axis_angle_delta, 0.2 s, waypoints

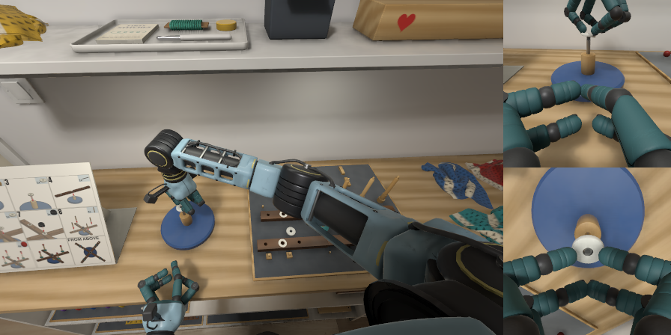R 527 -2 97, -1 0 -100, 91 42 0, 17, tips 19 -16 108, 19 17 108, -19 6 108, -19 -6 108. L 375 71 72, 94 -34 -5, -34 -94 1, 0, tips 1 0 132, 19 -13 106, -19 -13 105, -19 13 105. Base. Head -24 46. Camera 126 -32 624, 64 -28 -72, -41 -91 0

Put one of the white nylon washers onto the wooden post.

right position: 0.0 0.0 -0.5; gripper: 0.2; thumb: 0.0 0.2 -0.1; index: 0.0 -0.2 -0.2; middle: 0.0 -0.3 -0.2; ring: 0.0 0.3 -0.2
left position: 0.0 0.0 0.0; rotation: 1.00 -0.06 -0.01 0.1; gripper: 0.0; thumb: 0.0 0.0 0.0; index: 0.0 0.0 0.0; middle: 0.0 0.0 0.0; ring: 0.0 0.0 0.0
base: 0.0 0.0 0.0
